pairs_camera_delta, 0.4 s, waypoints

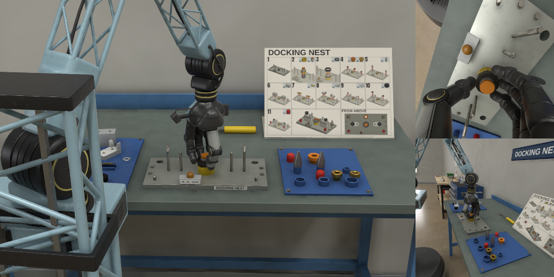R -3 55 1615, 1 92 40, -39 -36 85, 43, tips 0 -29 175, 30 22 176, 0 37 178, -30 23 176. Base. Camera 750, -1 -92 -40

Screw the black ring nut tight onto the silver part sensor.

position x=-3 y=+0 z=+1 rotation rx=+0.5 ry=+44.3 rz=+19.3 grip=-14 thumb thumb_x=+0 thumb_y=+2 thumb_z=-1 index index_x=+0 index_y=+4 index_z=+1 middle middle_x=+0 middle_y=-7 middle_z=-1 ring ring_x=+0 ring_y=+4 ring_z=+1 | base forward=+0 left=+0 turn_left=+0.0
